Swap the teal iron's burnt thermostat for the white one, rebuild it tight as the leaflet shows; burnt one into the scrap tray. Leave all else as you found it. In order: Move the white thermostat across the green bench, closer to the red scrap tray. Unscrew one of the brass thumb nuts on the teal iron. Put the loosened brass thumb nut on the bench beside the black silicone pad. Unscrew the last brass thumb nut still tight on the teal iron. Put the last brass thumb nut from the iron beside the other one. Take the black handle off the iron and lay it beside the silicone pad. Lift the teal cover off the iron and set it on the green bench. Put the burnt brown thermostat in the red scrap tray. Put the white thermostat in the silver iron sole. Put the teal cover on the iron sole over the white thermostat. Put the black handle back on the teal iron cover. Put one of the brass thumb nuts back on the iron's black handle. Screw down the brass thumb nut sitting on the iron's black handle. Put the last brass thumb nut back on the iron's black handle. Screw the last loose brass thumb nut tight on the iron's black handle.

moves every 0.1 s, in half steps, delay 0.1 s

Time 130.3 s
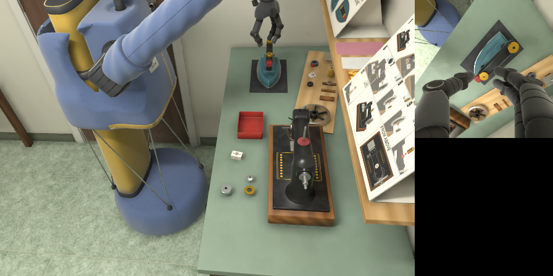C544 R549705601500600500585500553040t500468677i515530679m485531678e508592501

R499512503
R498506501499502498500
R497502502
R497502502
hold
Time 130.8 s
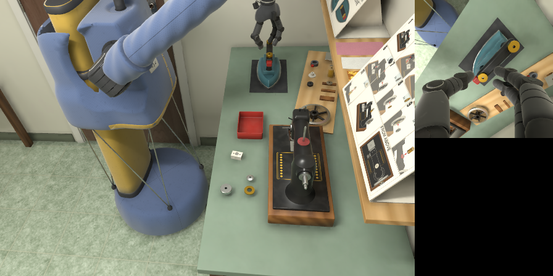C544 R549708601500600500586500551040t500468677i515530679m485531678e509593501

hold
R499498503
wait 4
R498498504
hold
hold
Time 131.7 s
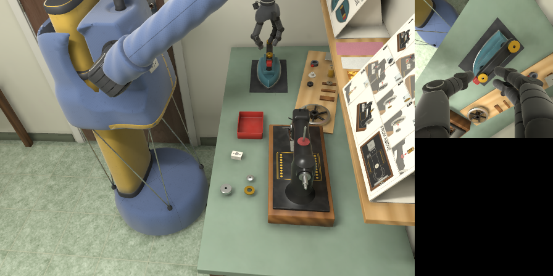C544 R549708601500600500586500551040t500468677i515530679m485531678e509593501

hold
R502498492500502500500
R507498481
R506498480500504500500e496502483
R503498486e496500490
R501498494e498502494
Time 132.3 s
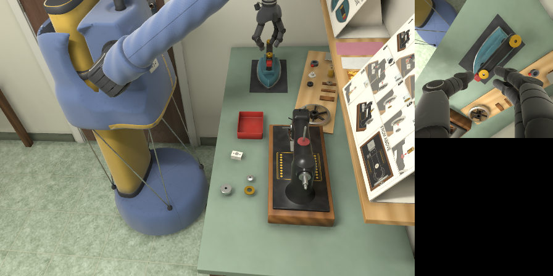C544 R551708597500600501587500550040t500468677i515530679m485531678e508593498

R501498497e502502496
Re502502496
R499498498500502500500
hold
R498498501
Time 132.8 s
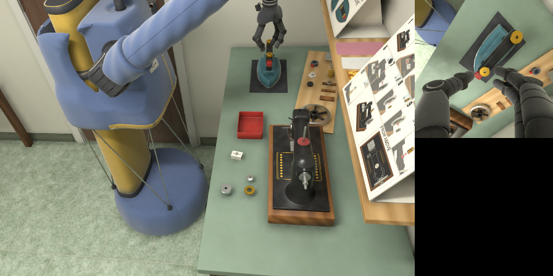C544 R551708596500600501587500549040t500468677i515530679m485531678e508594497

hold
hold
R498516501t500501500i500499500m500499500
R498532501
R498536501
R497528502
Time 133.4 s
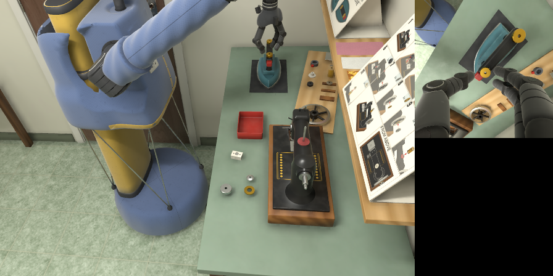C544 R551712595500600500587500549039t500469677i515530678m485530678e511597497

R496520500
R496512500e504506502
R498506501
R499502503
hold
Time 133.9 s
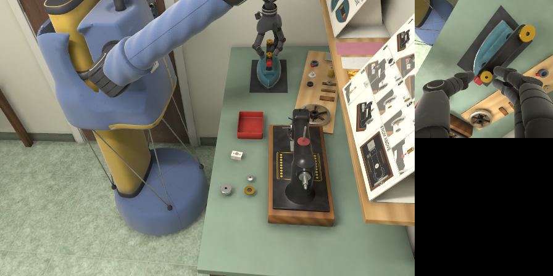C544 R551717595500600500587500549038t500469677i515530678m485530678e512598497

hold
hold
Rt500509500i500491500m500491500
Rt500504499i500496499m500496499
Rt500517494i500486496m500486496
Rt500505500i500494500m500494500
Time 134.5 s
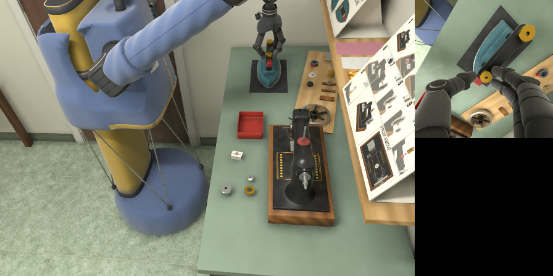C544 R551717595500600501587500549027t500475676i515524678m485524678e512598497

Rt500501502i500501501m500502501
Rt500503500i500496499m500495499
Rt500519491i500484493m500483493
Rt500530483i500475488m500474488
Rt500525487i500479491m500477491
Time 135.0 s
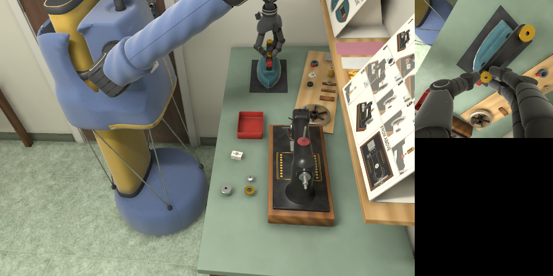C544 R551717595500600501587500549014t500483674i515518676m485521677e512598497

Rt500525488i500479492m500477491
R498496501500478500500m500476491
R500496500498440501500e490484511
R500498500498412501500t500524488i500480492m500477491
R501498502500404500500t500522489i500481492m500478491e482472516
R503498501500402500500t500521490i500483493m500479492
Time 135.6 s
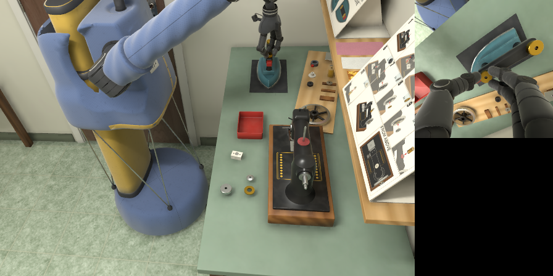C544 R551717595499600500556501583014t500483674i515517676m485520677e509594499

R503498501500402500500t500520491i500484494m500480493e480470520
R502498503500400500500
R502498503502398499500t500519491i500485494m500481493e478472521
R500498504502398499500t500519492i500486495m500482493
R500498504500398500500t500518492i500487495m500483493
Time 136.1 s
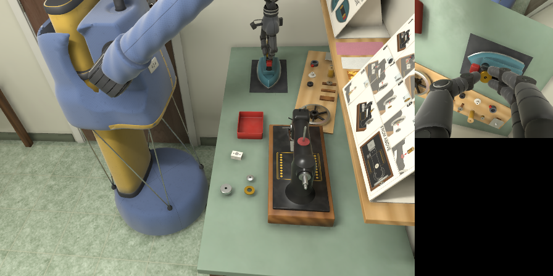C544 R552717594499600500466500594014t500482675i515517677m485520677e502585505

R500498504500400500500m500484494e478472528
R499498506500400500500t500517493i500489496m500485494
R499498506502400499500e477472527
R499498506502398499500t500517493
R496498505500398500500
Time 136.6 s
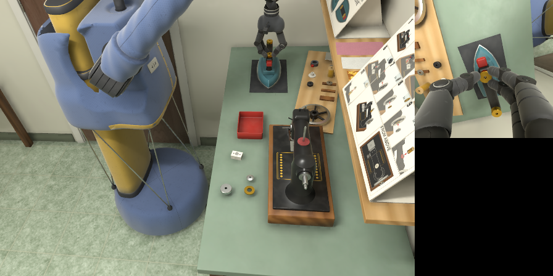C544 R553717595500600500404500528015t500481675i515517677m485520677e495577513

R496500505500398500500t500516493i500490496m500486495e475476532
R494500506500396500500
R493500504500396500500
R495500503500394500500i500490497m500487495e475480535
R494500502500394500500
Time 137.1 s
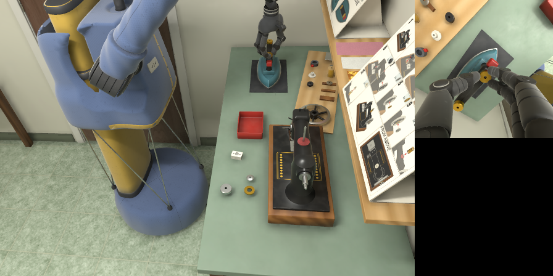C544 R553717596500600500423500437015t500481675i515517677m485519677e488570522

R494498502500394500500e474480540
R494498502500394500500
R493500500500394500500e473484543
R493500500500396500500
R493498500498396501500t500515494i500492497m500488496
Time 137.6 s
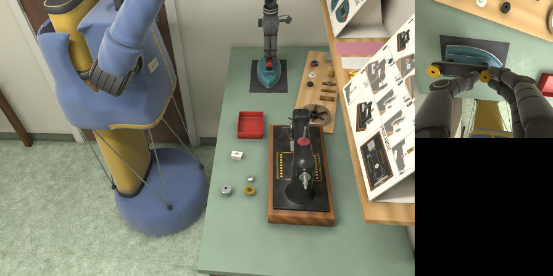C544 R552717596501600501511500401015t500481675i515517677m485519677e479564533

R493498497498394501500e473488548
R493498497500394500500
R493498497500394500500e473492550
R495498496500410500500t500514495m500488496
R496498498498450501500
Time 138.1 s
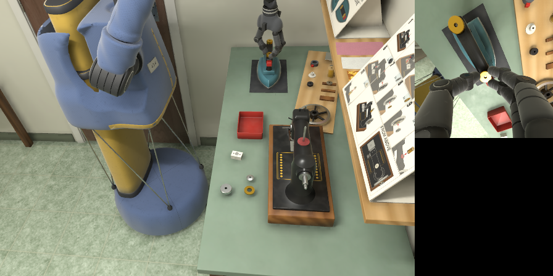C544 R551717596500600501588500453015t500481675i515517677m485520678e471561546

hold
R498500497500500500500t500512495i500492497m500489496
Rt500511496
Ri500493498m500490496
Rt500506498i500496499m500494498
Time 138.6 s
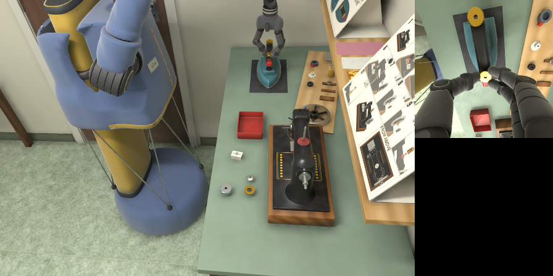C544 R551717596500600500594500466015t500481675i515518677m485520678e471561546

R497498499t500501500i500499500m500499500e510504489
R499496498500506500500t500499500i500501500m500501500e517506475
R499496498500520500500t500498500i500502500m500502500e528508458
R498496501500540500500t500497500i500504500m500503500e545518433
R498496504500566500500t500494500i500507500m500506500e575538393
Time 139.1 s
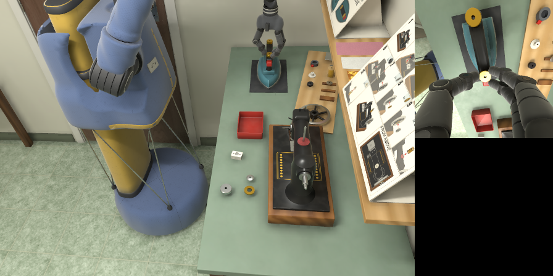C544 R551716596500600501590500457020t500478676i515520678m485522678e476562537

R499496503500586500500t500492500i500510500m500507500e578548391
R501496502498596501500t500493500i500507500
R500494504497602499500
R499496506497604499500
R499498503500604500500
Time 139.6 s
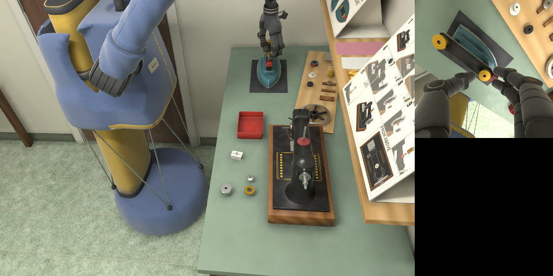C544 R552715596500600501528501404037t500470676i515529678m485529678e490572518

R501500502500604500500
R503500501498606501500e532530475
R501500502498604501500
R499498503497604499500
R498500501499604498500e532532475
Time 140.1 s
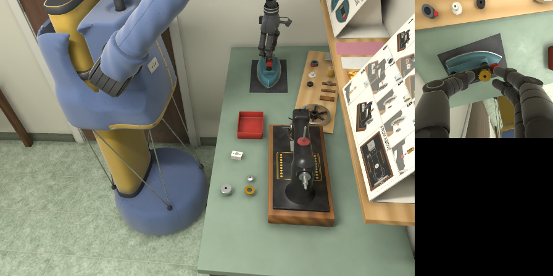C544 R553716596500600500436500423037t500469676i515529678m485529678e498580509

R500498500500602500500
R500498500500600500500e527532478
R500498500498600501500
R498498501498598501500
R498500501500600500500e524532482
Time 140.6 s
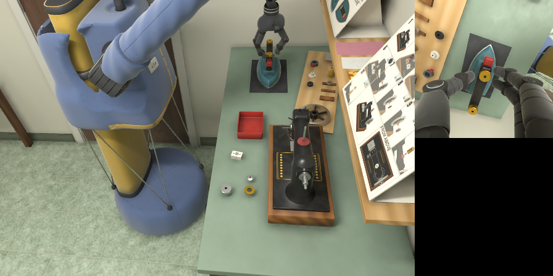C544 R553716595500600500400500507037t500469676i515529678m485529678e505589502

R497500499500600500500
R494498499498598501500
R496498500498594501500e521530489
R497500502500590500500e513516494
R497498502500588500500e508510497
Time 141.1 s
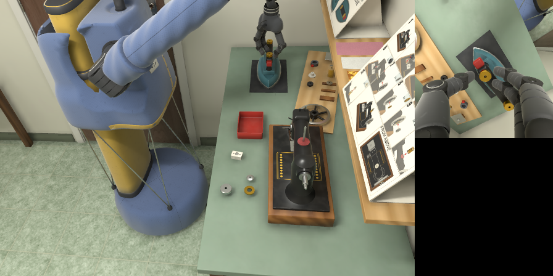C544 R552716595500600500444500583037t500469676i515529678m485529678e510595498

R497498502498592501500
R497502502498596501500
R497502502500598500500e521534489
R497502502500600500500
R497500502500600500500e518530491
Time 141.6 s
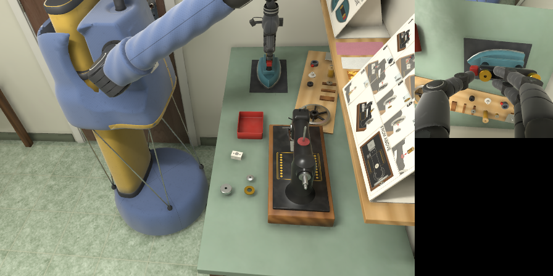C544 R552716595500600500529500596037t500469676i515529678m485529678e514602495

R498500504500598500500
R498502504500596500500
R497502502498568501500e511518498
R497504502498530501500e497492507
hold
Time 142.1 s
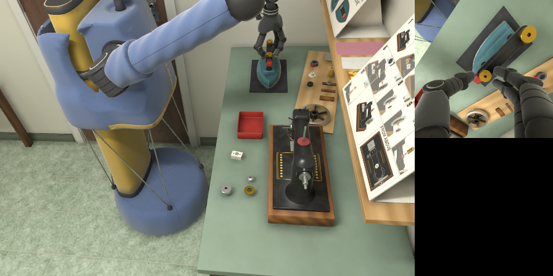C544 R552717595499600500587501549037t500469676i515529678m485529678e517606494

hold
hold
hold
hold
Rt500505500i500494500m500494500
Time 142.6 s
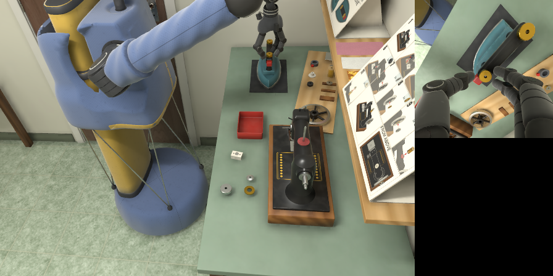C544 R551717595499600500587501549037t500469676i515529678m485529678e517606494

Ri500496500m500496500
Rt500512497i500491498m500490498
Rt500503500i500496500m500496500
Rt500503501i500496500m500496500
Rt500501502i500497501m500497501
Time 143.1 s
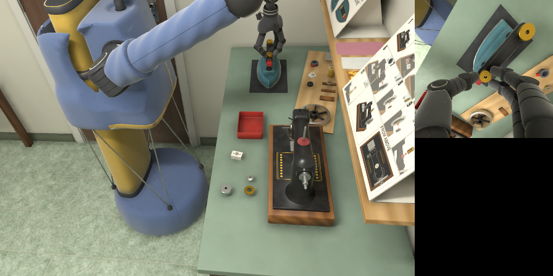C544 R551717595499600500587500549022t500477676i515522678m485521678e517606494

R498498501499488498500t500501500i500499500m500498500
R498498501499452498500t500516493i500487495m500487495e492486505
R498498501500418500500t500528486i500478490m500478490
R500498500500404500500t500524488m500481492e484474508
R501496502500404500500t500523489i500479492m500481492
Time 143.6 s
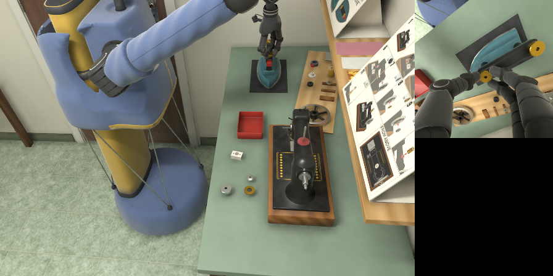C544 R552718595500600500552500585015t500481675i515520677m485518677e514601496

R499496503500404500500t500522490i500480493m500482493
R499496503500402500500e482472513
R499496503500402500500t500521490
R499496503499402498500t500521491i500481493m500483494e480470517
R499496503500400500500t500520491i500482493
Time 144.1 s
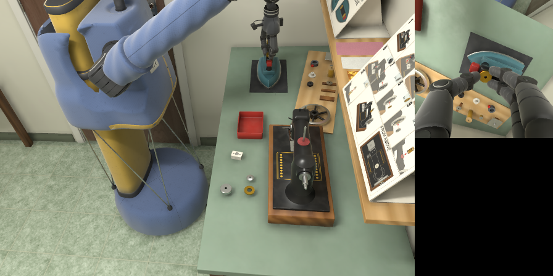C544 R552718595500600500465500594015t500481675i515520677m485518677e509594500

R498496504500398500500m500484494e480470520
R498498501500398500500t500519492i500484494m500485494
R498498501499398498500t500518492e479470523
R498498501500398500500t500517493i500485495m500486495
R497496502500400500500m500487495e476470525
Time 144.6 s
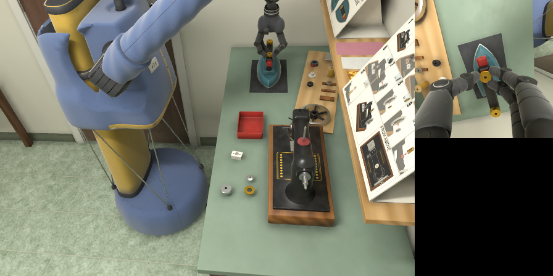C544 R553717595500600500403500526015t500481675i515519677m485518677e503586505

R498496501500400500500t500517493i500486495
R497496502500398500500t500516493e475470528
R498498501500398500500i500487495m500488496
R498498501501400497500t500515494m500489496e474472530
R498496501502400499500
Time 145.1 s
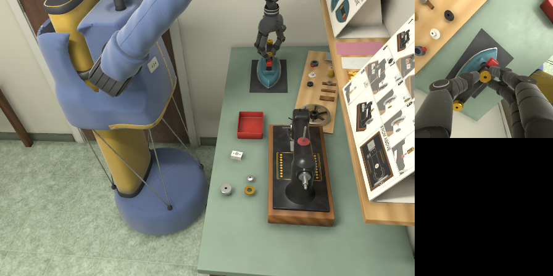C544 R553717596500600500422500437016t500480675i515519677m485518677e496577513

R497498499500398500500
R498498501500396500500e471474537
R498496501500394500500
R497496499500394500500
R497498499502394499500e470476538
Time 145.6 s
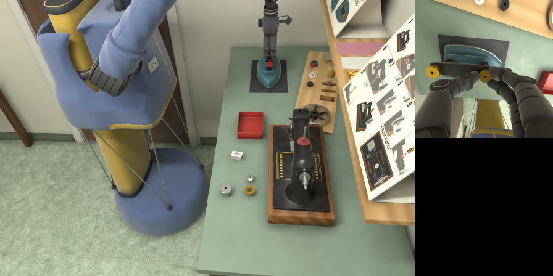C544 R552717596499600500509500400016t500480676i515519677m485518677e488570523

R497498499502394499500t500514494i500488496m500490496
R498496501499394498500
R498496501500396500500
R499496498500396500500
R499496498502424499500e479490530
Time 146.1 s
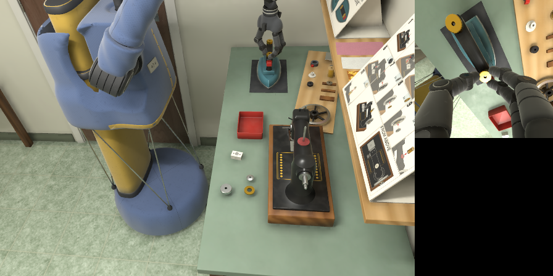C544 R551717596500600500588500452016t500480676i515519677m485517677e479564534

R498498501500468500500t500516493m500489496
R500496500500494500500
Ri500487495
Rt500515494i500488495m500490496
Rt500507498i500495499m500496499
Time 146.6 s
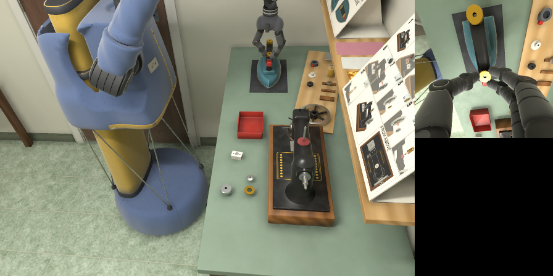C544 R551717596500600500594500466016t500480676i515519677m485517677e477563536

R498494501t500499500i500501500m500501500e514506484
R499492503500510500500t500499500i500502500m500502500e524512466
R499492503500526500500t500497500i500503500m500503500e533520455
R498494504500550500500t500497500i500504500m500504500e545530443
R500496504500574500500t500492500i500508500m500509500
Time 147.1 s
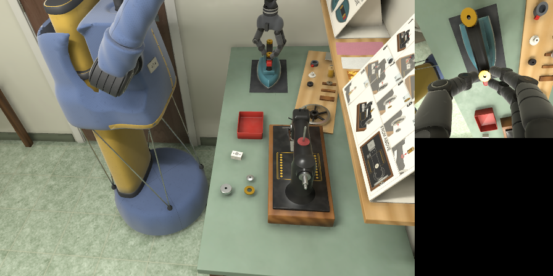C544 R552716596500600500585500448023t500476676i515522678m485521678e483567526

R500498504500590500500t500494500
R500496504497600499500t500496500
R499496503497604499500t500498500
R499498503500604500500
R501498502500604500500e533530470
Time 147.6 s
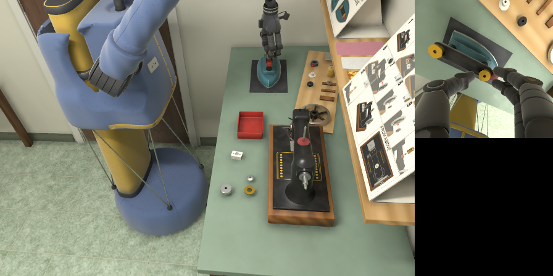C544 R552716596500600500510500401037t500469676i515529678m485529678e493574515

R501498502500604500500
R498500504498604501500
R499500503498602501500e530532476
R501500502500604500500
R501498502499602498500
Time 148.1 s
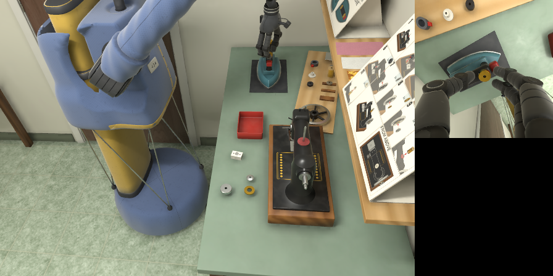C544 R553716596500600501424500435037t500469676i515529678m485529678e500582507

R500498500498602501500e526532481
R498498501498600501500
R498498501500600500500
R497500499500600500500e526532481
R497500499498600501500
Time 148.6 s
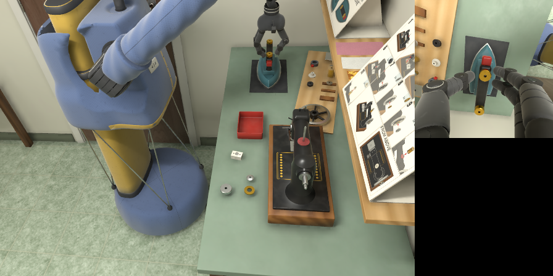C544 R553716595500600501403500524037t500469676i515529678m485529678e507591501

R497498502498598501500
R498500501500598500500e520530487
R497498499500592500500e507512496
R496498500498586501500
R495498503498588501500e516524492
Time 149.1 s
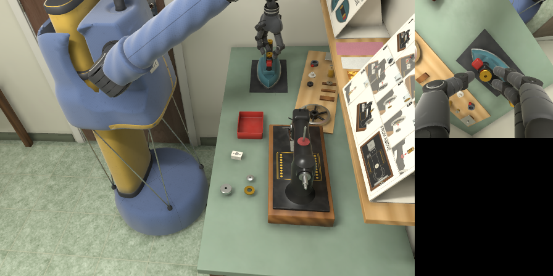C544 R552716594500600500457500590037t500469676i515529678m485529678e511596498

R498500504500594500500
R498500501499598498500e520532487
R497502502500598500500
R495500503500596500500e518530491
R495502503500596500500
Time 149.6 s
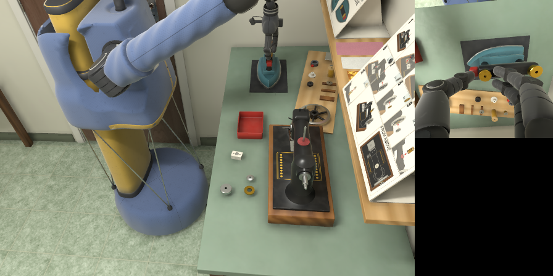C544 R552716595500600501544499590037t500469676i515529678m485529678e516604494

R495500503498596501500e516528495
R498502504498590501500
R498502504500556500500e506508501
R498502504e497490502
Re495490503
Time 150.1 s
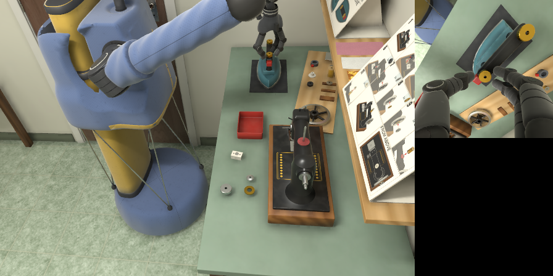C544 R551717595500600500587500549037t500469676i515529678m485529678e517607494

hold
R500500500500500500500
hold
R499498503t500503500i500497500m500497500
Rt500511500i500490500m500490500
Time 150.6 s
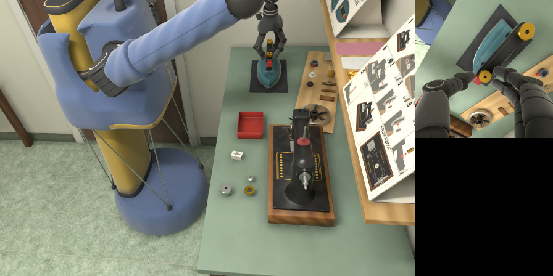C544 R552717595500600500587500549036t500470676i515529678m485528678e517607494

Rt500509498i500493499m500493499
Rt500501500i500499500m500499500
Rt500500501i500499500m500499500
Rt500516495i500488497m500488497
Rt500531486i500476491m500476491
Rt500534481i500474488m500474488
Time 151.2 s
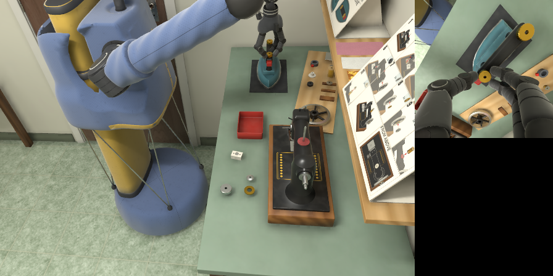C544 R551717595500600500587500549016t500480676i515519677m485518677e517607494

R499498503500494500500t500529484i500478490m500480491
R499496503500460500500t500528486i500478491m500482492
R499496503500424500500t500526488i500479492m500483494e489480509
R499496503499406498500t500525488m500484494
R499496503499402498500t500524489i500480492e484472512
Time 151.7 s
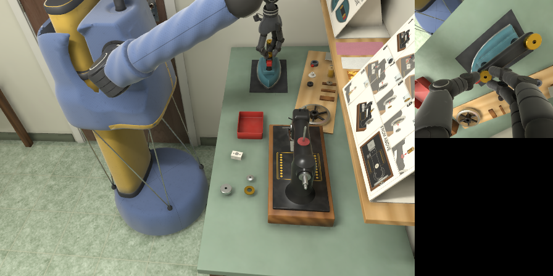C544 R552718595500600500563500578014t500481675i515519677m485517676e515603495

R499496503500402500500m500484494
R499496503500402500500t500523490i500481493m500485494e485474514
R499498503500404500500t500522490i500482493
R498498504500402500500e483472518
R499498506500400500500t500521491i500483494m500487495
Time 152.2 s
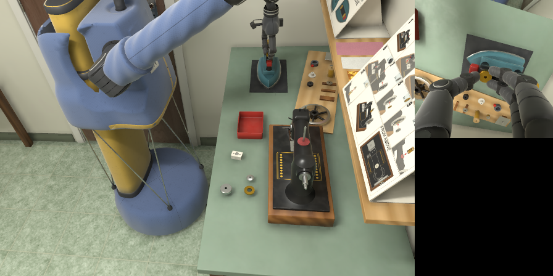C544 R552718595500600501478499597015t500481675i515519677m485517676e510596498

R499498506499398498500e480470525
R498496504499398498500t500520491i500484494
R498498504500398500500m500488496e479470523
R498498504500398500500t500520492
R498498504500400500500
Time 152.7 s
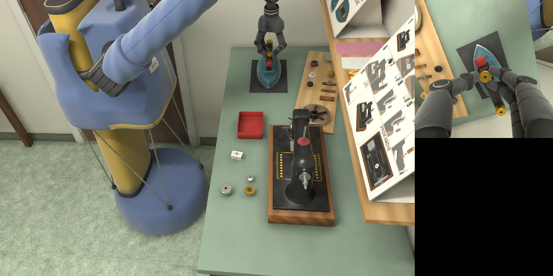C544 R553717595500600500408500539015t500481675i515519677m485517676e504587504

R498498504500398500500e478472526
R497498502500398500500t500518492i500486495m500490496
R495498503499398498500t500517493
R497498502500398500500t500517493i500487495m500491497e475472528
R497498502500400500500t500516493
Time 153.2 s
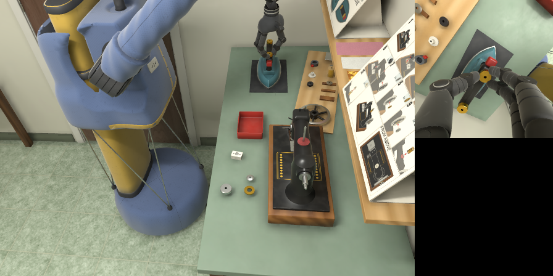C544 R553717596500600500415500447015t500480676i515519677m485517677e497579512

R497498502502400499500e473474529
R497498502502396499500m500491497
R497498502500394500500
R498496501500394500500e471474537
R498496501500394500500
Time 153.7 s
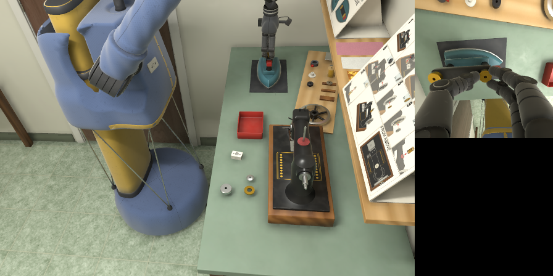C544 R552717596500600500495500400015t500481676i515519677m485517677e489571521

R497496499502396499500
R497496499502394499500e469478536
R497496499500394500500
R498496501500394500500
R498496501500416500500
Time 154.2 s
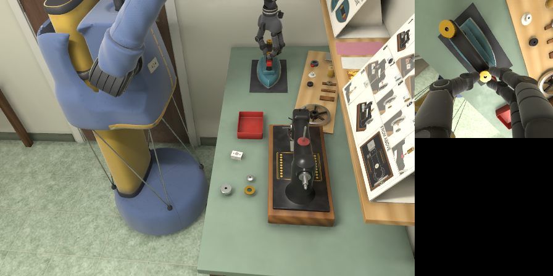C544 R551717596500600500580500441015t500481676i515519677m485517677e480565532

R499496503502458499500t500515494i500487496
hold
hold
R498494504t500511496i500490497m500494498
R498494504500504500500t500504499i500497499m500498499e512508485
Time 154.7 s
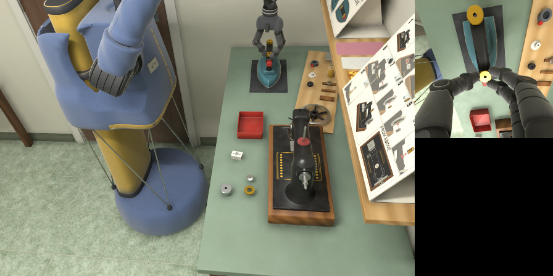C544 R551717596500600500594500466015t500480676i515519678m485517677e479564533

R499492503500516500500t500499500i500501500m500501500e526516467
R500492504500532500500t500498500i500502500m500502500e541526448
R499492506500558500500t500497500i500503500m500503500e546532442
R499496503500580500500t500497499i500504499m500503499e543532452
R500496504498596501500t500493500i500508500m500509500
